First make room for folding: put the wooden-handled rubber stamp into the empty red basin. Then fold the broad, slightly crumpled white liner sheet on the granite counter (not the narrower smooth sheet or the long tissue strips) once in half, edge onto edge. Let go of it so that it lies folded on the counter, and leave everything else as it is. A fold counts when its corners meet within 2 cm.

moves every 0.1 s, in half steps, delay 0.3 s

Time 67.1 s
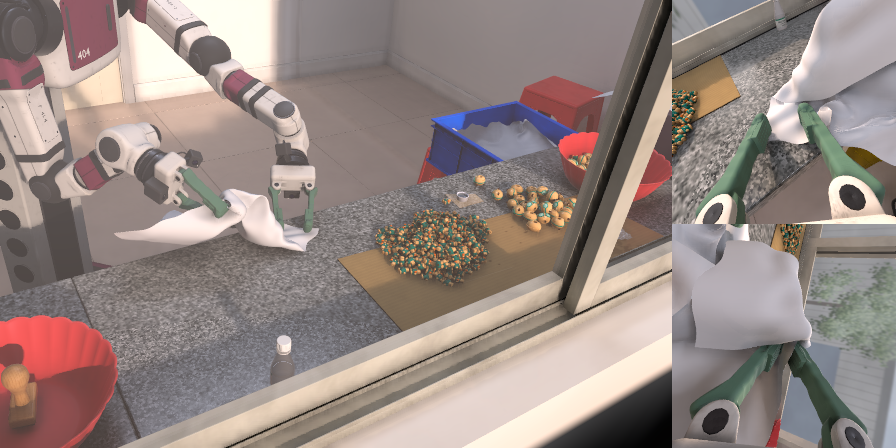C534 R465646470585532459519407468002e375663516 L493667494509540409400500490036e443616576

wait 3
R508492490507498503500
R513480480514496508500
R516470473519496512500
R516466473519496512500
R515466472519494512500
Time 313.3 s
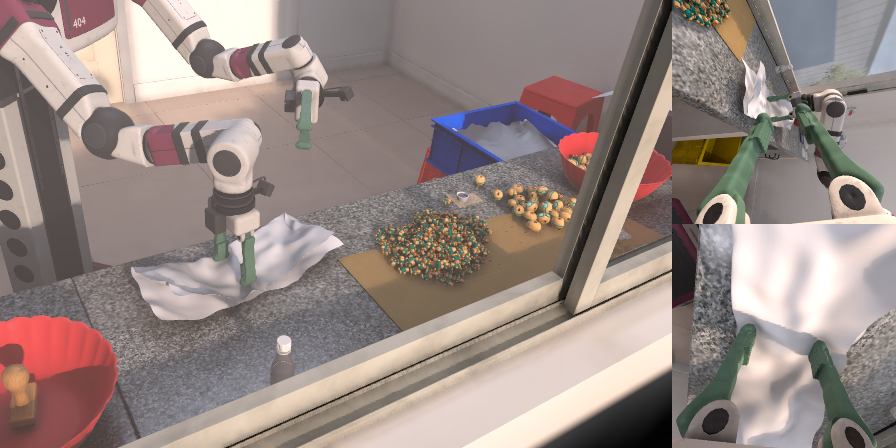C534 R468669463500600500565500424068e413622489 L495633523500521402500402479030e437626600

R486506492500530500500
R486506492500530500500
R487506494498528501500
R490506495498528501500
R492506495500528500500
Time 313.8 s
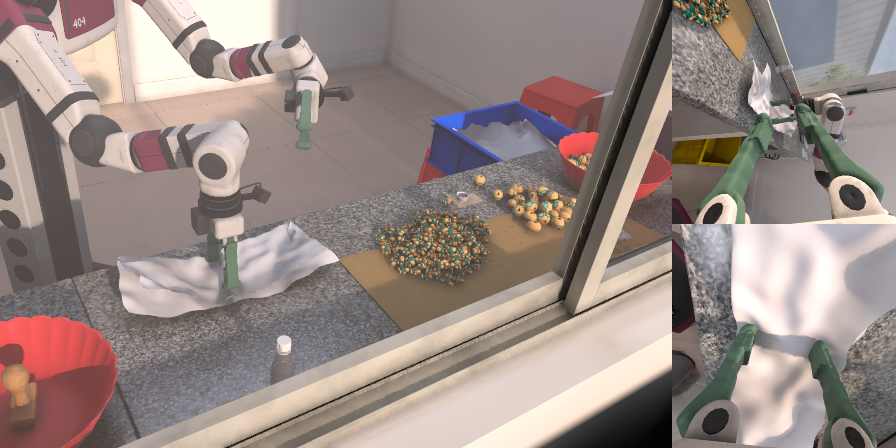C534 R464669461500600500544500410068e410624486 L495633523500521402500402479030e437626600

R496506498500528500500
R497506499500530500500
R498506501500530500500
R500506500498530501500
R501506502498530501500
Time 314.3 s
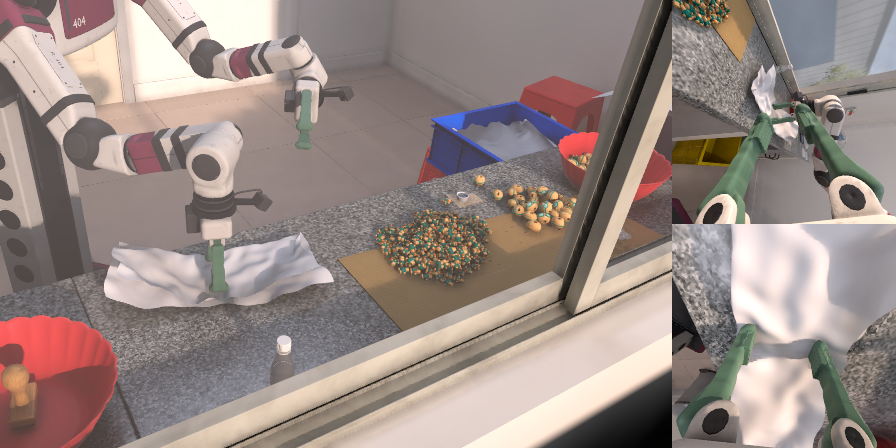C534 R463669460500600500519500402068e408625485 L495633523500521402500402479030e437626600

R502506503500526500500
R501506502500516500500
hold
hold
hold
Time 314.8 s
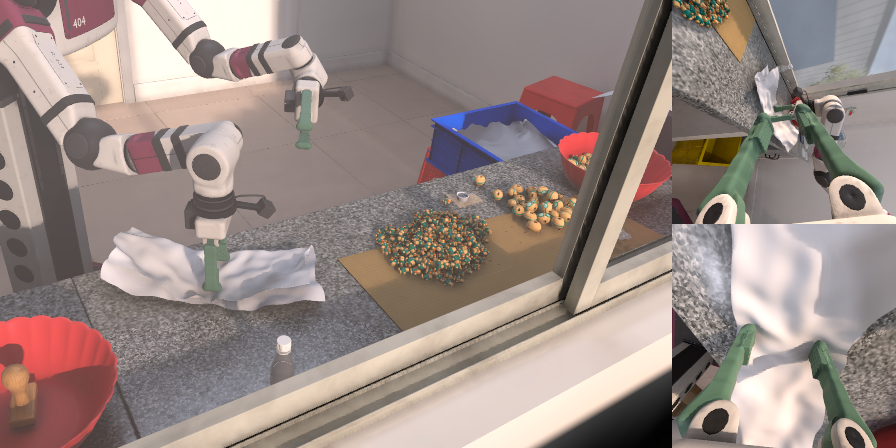C534 R463669460500600500496500400068e408625486 L495633523500521402500402479030e437626600

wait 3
R500506500499514498500
R502506499498528501500
R502506499498532501500
R503506501500530500500
R501506502500530500500
R500506500498530501500
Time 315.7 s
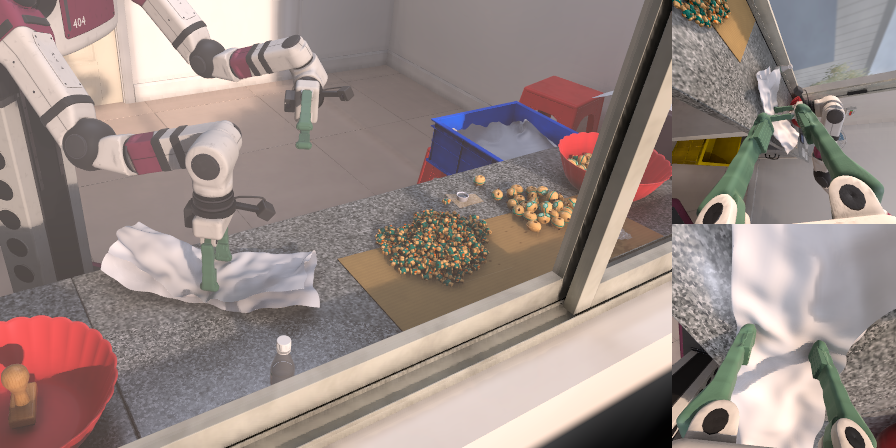C534 R463669460500600500482500402068e408625486 L495633523500521402500402479030e437626600

R500506500498532501500
R500506500500532500500
R500506500500530500500
R499506498498530501500
R497506499498532501500
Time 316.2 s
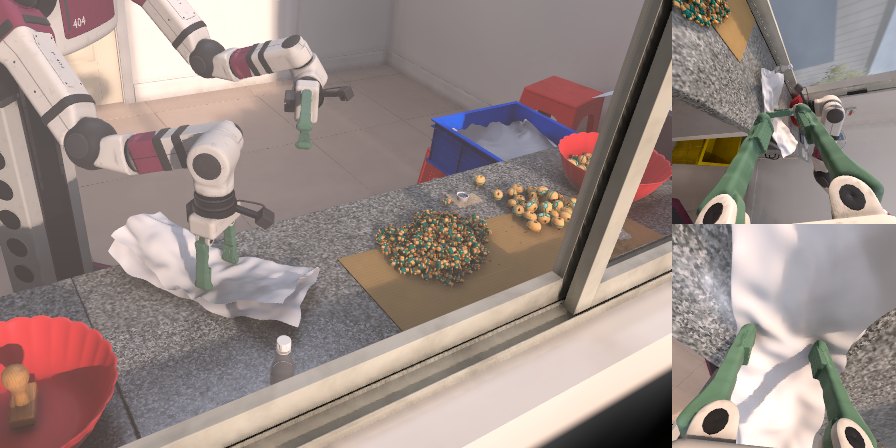C534 R463669460500600500455500411068e408625486 L495633523500521402500402479030e437626600

R497506499500532500500
R499506498501530502500
R499506498499530503500
R499506498498532501500
R500506500500532500500
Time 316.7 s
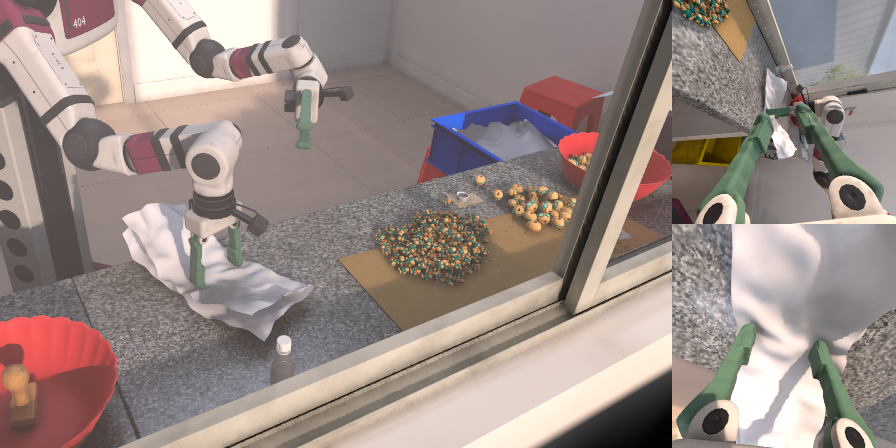C534 R463669460500600500432500427068e408625486 L495633523500521402500402479030e437626600

R500506500501530502500
R502504499499530503500
R501504497498532501500
R502506499500532500500
R502506499501532502500
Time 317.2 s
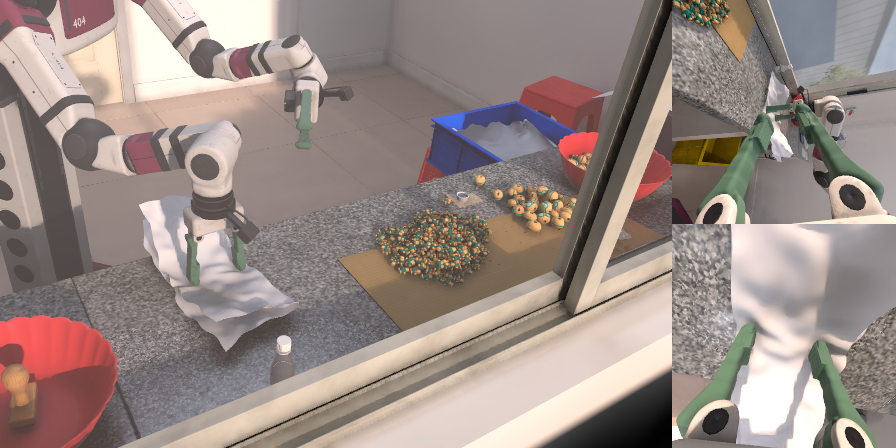C534 R463669460500600501414500449068e408625486 L495633523500521402500402479030e437626600

R502504496499530503500
R503506493498530501500
R504506495500532500500
R501506494501532502500
R501506494501530502500
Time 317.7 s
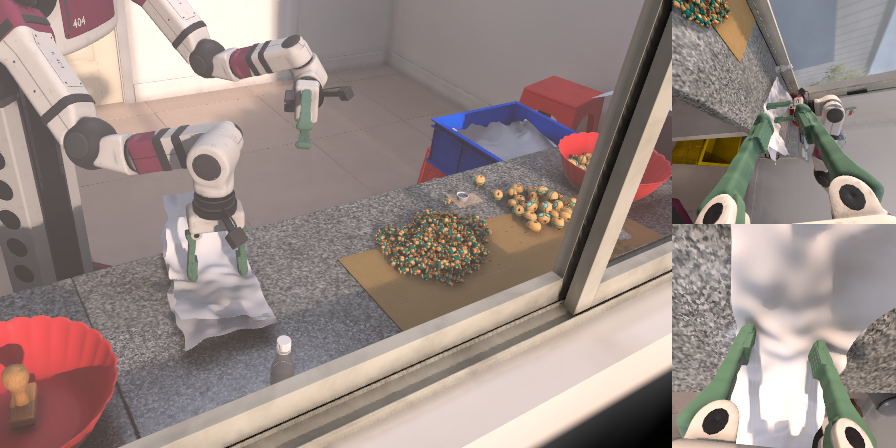C534 R463669460500600500403500475068e409624485 L495633523500521402500402479030e437626600

R502506492498530501500
R504506491498532501500
R504504491501532502500
R505504492501528502500
R503506493501518502500
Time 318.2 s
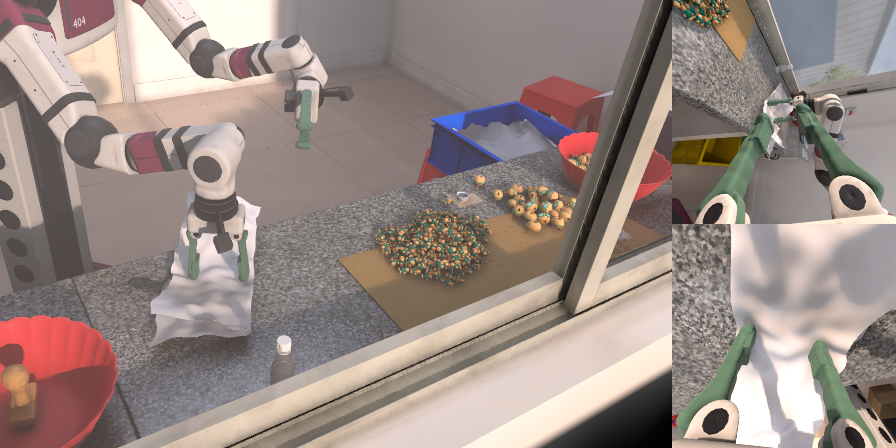C534 R464669459501600500400501504068e409623485 L495633523500521402500402479030e437626600

hold
hold
hold
hold
hold
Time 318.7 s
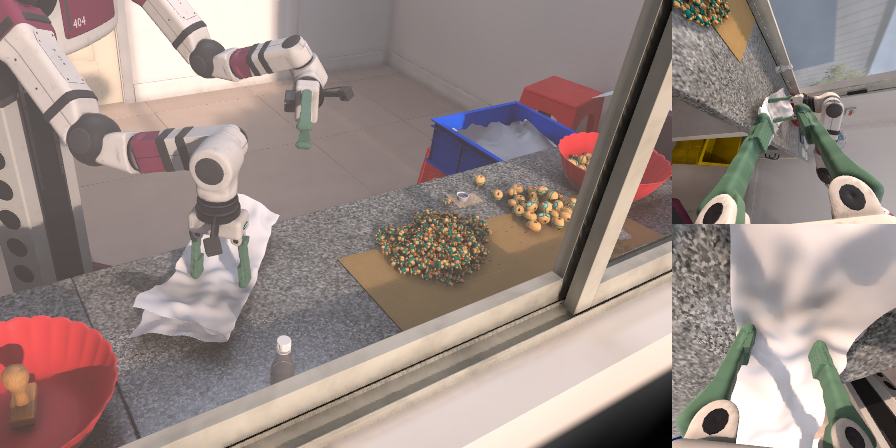C534 R465669457500600501402500520068e410622484 L495633523500521402500402479030e437626600

hold
R497506492
R496506486
R494506483
R493504485
R496504490
hold
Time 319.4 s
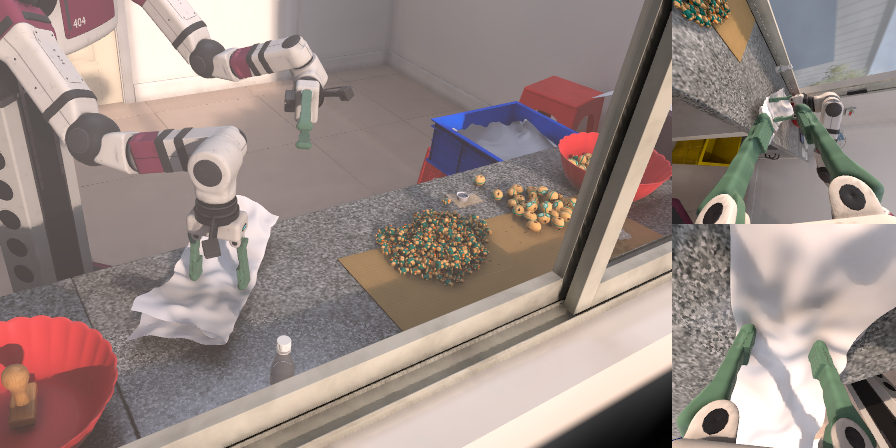C534 R464669455501600500402500520068e410621483 L495633523500521402500402479030e437626600

hold
hold
R499506498
hold
R498506497
R497506492
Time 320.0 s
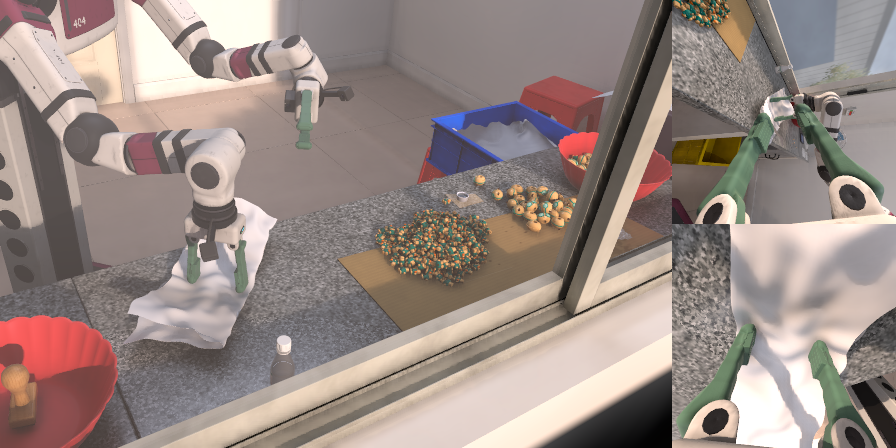C534 R464669454500600501402500520068e410621482 L495633523500521402500402479030e437626600

R494498487498502501500
R496474490498502497500
R499452498496498493500
R497448507494488490500
R497456514490480487500
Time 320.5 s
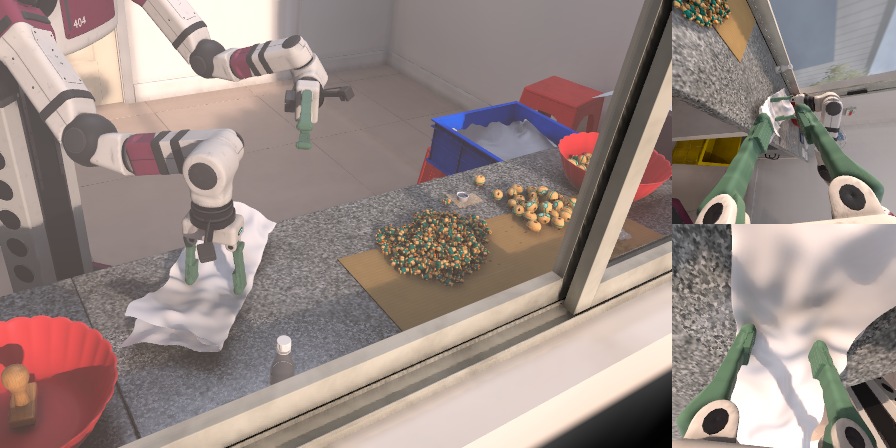C534 R463668452501600500402501521068e410621482 L495634523500521402500402479030e437626600

R498466515489474486500
R498474515489472486500
R496476517489470486500
R497478521489470486460
R498482523489470486460
